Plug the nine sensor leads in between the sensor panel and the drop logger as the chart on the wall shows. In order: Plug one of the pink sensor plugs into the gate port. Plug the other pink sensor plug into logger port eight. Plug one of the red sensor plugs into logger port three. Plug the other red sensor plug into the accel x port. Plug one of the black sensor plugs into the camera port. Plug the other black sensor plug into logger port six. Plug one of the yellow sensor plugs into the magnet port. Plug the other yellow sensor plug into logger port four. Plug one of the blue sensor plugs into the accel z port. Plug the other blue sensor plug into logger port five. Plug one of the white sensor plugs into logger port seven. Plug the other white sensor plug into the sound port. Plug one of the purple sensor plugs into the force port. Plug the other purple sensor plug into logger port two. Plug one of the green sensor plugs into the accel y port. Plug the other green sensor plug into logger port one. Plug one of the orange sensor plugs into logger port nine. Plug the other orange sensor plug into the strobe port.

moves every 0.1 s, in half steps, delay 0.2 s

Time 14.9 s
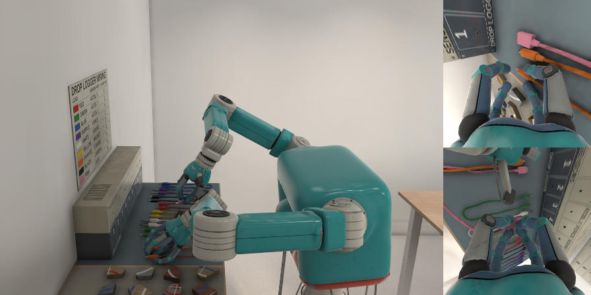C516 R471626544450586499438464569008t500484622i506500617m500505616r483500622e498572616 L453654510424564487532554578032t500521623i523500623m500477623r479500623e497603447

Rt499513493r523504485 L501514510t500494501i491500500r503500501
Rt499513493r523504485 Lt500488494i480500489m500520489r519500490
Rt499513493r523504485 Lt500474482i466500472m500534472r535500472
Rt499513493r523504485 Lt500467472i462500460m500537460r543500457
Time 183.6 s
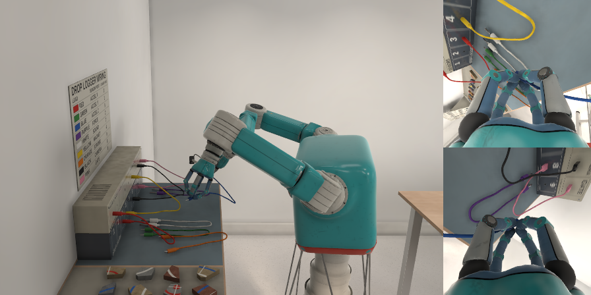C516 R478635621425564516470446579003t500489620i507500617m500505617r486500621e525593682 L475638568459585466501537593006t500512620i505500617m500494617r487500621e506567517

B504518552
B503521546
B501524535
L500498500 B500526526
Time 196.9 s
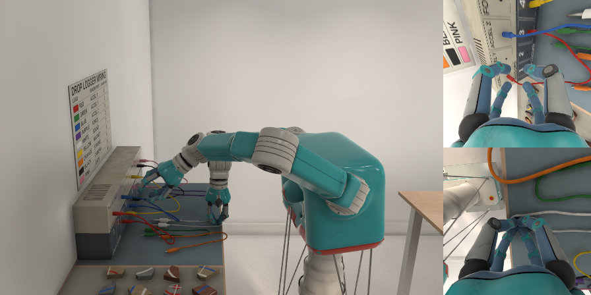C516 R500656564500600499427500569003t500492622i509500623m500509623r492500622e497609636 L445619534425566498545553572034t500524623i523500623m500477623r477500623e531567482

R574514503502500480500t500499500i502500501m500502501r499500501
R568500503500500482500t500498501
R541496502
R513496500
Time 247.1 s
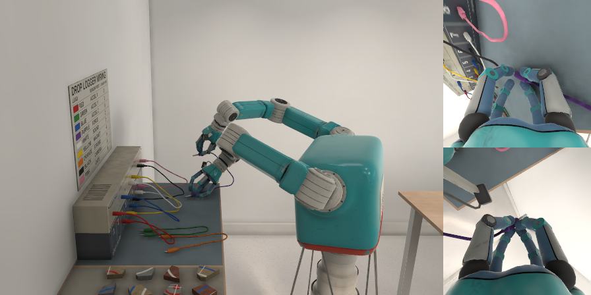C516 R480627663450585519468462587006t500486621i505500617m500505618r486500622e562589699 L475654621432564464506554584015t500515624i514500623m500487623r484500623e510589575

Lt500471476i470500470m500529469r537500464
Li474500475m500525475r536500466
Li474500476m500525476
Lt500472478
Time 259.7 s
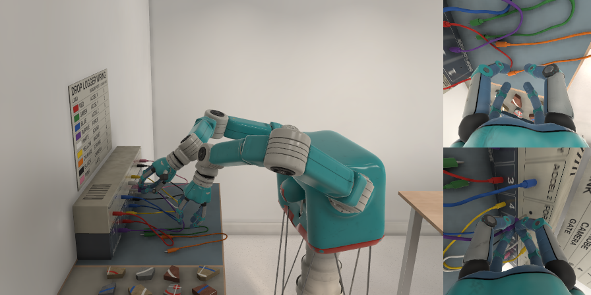C516 R437626563423564498453446570006t500485622i505500618m500505618r487500622e493589635 L475639531466594499564524573036t500525623i525500623m500475623r475500623e537566477

R497496500r533502474
R492494499500502500500r533502474
R489494499500504500500r533502474
R487494500r533502474
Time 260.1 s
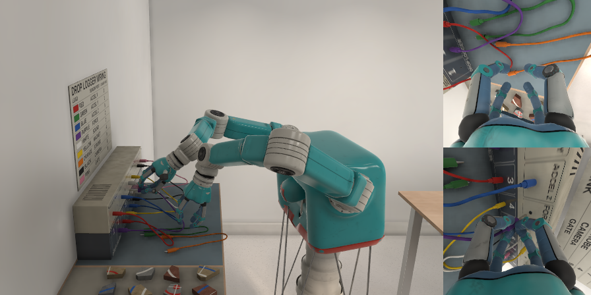C516 R436626563423564498453446570006t500485622i505500618m500505618r487500622e493589635 L475639531466594499564524573036t500525623i525500623m500475623r475500623e537566478

R487496500r533502474
R487498500r532502474
R492498499r532502474
Rr532502474
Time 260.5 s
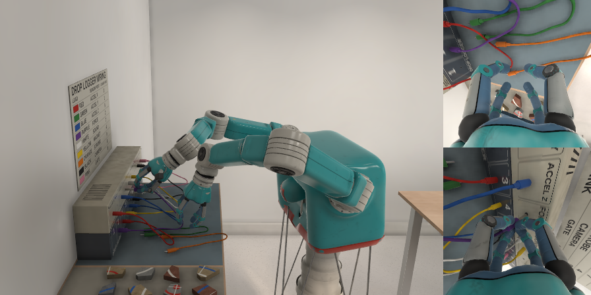C516 R433626563424564499454446570006t500485622i505500618m500505618r487500622e493590634 L475639531466594499564524573036t500525623i525500623m500475623r475500623e537566478

Rr532502474
Rr532502474
Rr532502474
Rr532502474
Rr532502474
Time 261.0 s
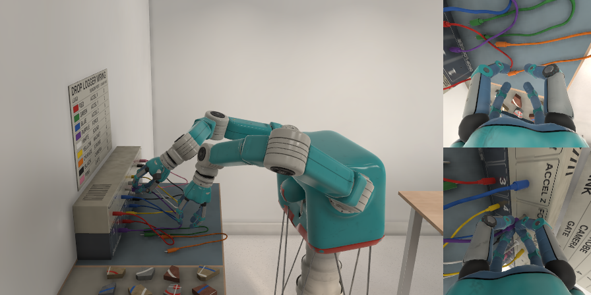C516 R432626563423564499454446570006t500485622i505500618m500505618r487500622e493590633 L475639531466594499564524573036t500525623i525500623m500475623r475500623e537566478

Rr532502474
Rr532502474
R503496503r532502474
Rr532502474
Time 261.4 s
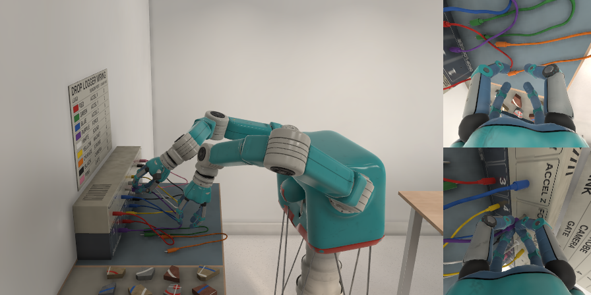C516 R432626563423564499454446570006t500485622i505500618m500505618r487500622e493590633 L475639531466594499564524573036t500525623i525500623m500475623r475500623e537566478

Rr532502474
Rt500522485r532502474
Rr532502474
R500498500r532502474
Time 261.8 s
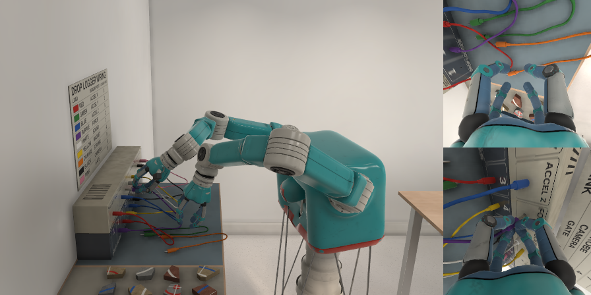C516 R432626563423564499454446570006t500485622i505500618m500505618r487500622e493590633 L475639531466594499564524573036t500525623i525500623m500475623r475500623e537566478

R493498501r532502474
R486498502r532502474
R480498501r532502474
R476498502t500525482i474500477m500473475r535501469
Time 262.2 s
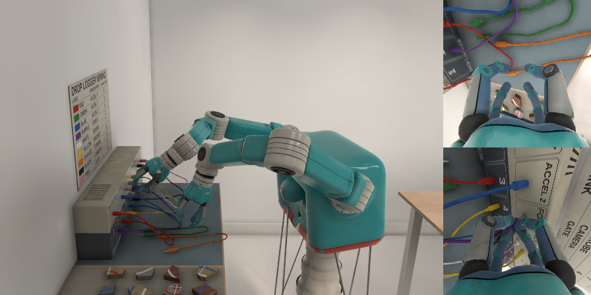C516 R431626563424564499454446570006t500485622i505500618m500505618r487500622e493590633 L475638531466594499564524573036t500525623i525500623m500475623r475500623e537566478

R476500502501500504500t500528479i471500472m500471470r538501464
R474500504501502510500t500530476i469500468m500468466r540501459
R473502505499502514500r540501459
R475502505499500514500r540501459
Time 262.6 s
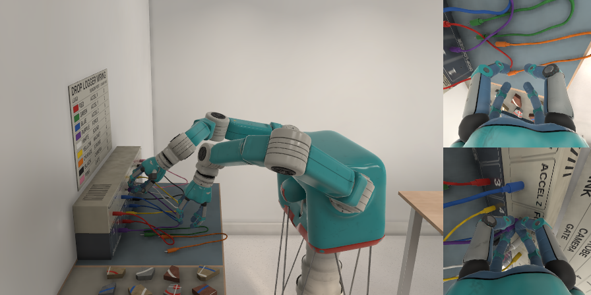C516 R428626563423563499454445570005t500486621i505500618m500505618r486500622e494591631 L476638531466594499564524573036t500525623i525500623m500475623r475500623e537566478

Rr540501459
R485502504
R484502506500502503500
hold
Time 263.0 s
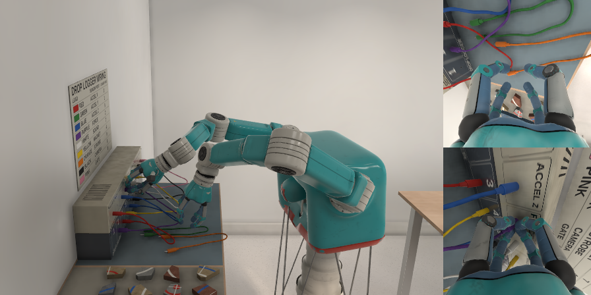C516 R426626563419558499458443570005t500486621i504500618m500504618r486500622e493592632 L476638531466594499564524573036t500525623i525500623m500475623r475500623e537566478

hold
R493500504t500516490i482500486m500481485r525501483 L476490487
R500498503t500501500i499500500m500499500r501500500 L451480473
R501498502t500499500i501500500m500501500r499500500 L435474463e491506505
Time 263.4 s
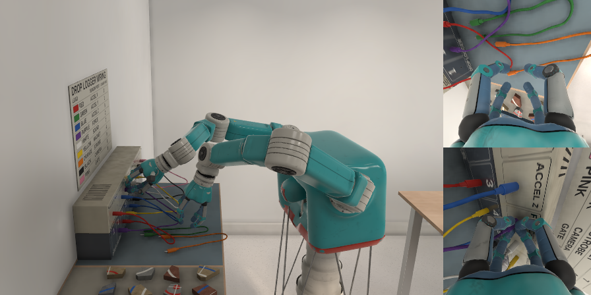C516 R426626563418558499458443570005t500486621i504500618m500505618r486500622e493592632 L475638530466594499564524573036t500525623i525500623m500475623r475500623e537567477

Rt500498500i502500500m500502500r498500500 L431470459
Rt500498499i502500499m500502499r497500499 L450474469
R503498500t500496500i508500501m500508501r495500500 L474486482
R516482500t500494501i511500503m500511503r494500501 L490492495
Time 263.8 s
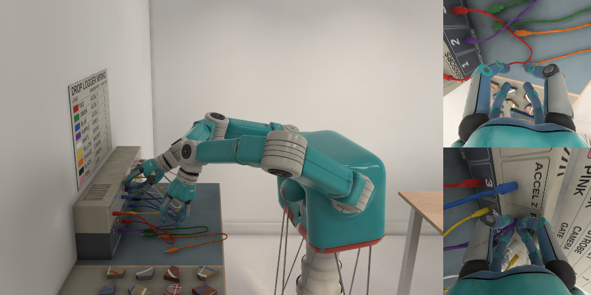C516 R426625563418557499459442571012t500483622i508500619m500508620r484500622e493591632 L461633522466594499564524573036t500525623i525500623m500475623r475500623e535569478

R528468502500500500500t500493501i511500504m500511503r495500501
R543476513500500494500t500497501i509500503m500508502r497500501
R552496527501500486500t500503501i500500503m500499502r503500501
R559514545501500476500t500511500i491500501m500490501r511500500
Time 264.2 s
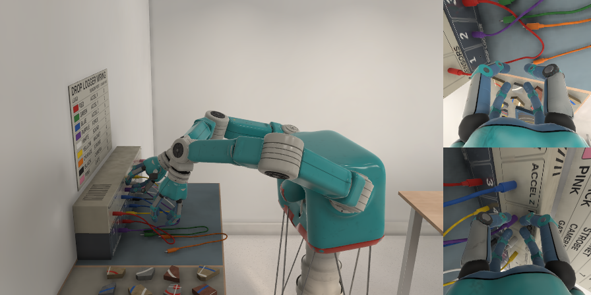C516 R429623563418557499459442571026t500477622i516500621m500517622r479500623e494589633 L459632521466594499564524573036t500525623i525500623m500475623r475500623e534569479

R564528553500500469500t500512500r512500500
R565538539501498467500t500511500i494500500m500494500r506500500
R567544517501498467500t500505500i496500500m500496500r506500500
R569546494501500467500t500502499i495500498m500495498r505500498 L502498499
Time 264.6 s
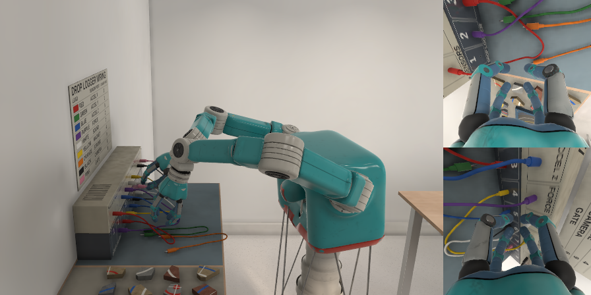C516 R443627573431572499448451570012t500486623i512500623m500512624r486500624e492588646 L459632521466594499564524573036t500525623i525500623m500475623r475500623e534569479

R570546477501500467500t500508495i484500492m500485492r516500492
R575544465501500467500t500504498i494500497m500494497r506500497
R580542458500498469500t500508496i489500493m500489493r511500493
R582536454500498469500t500501500i498500499m500497499r502500499
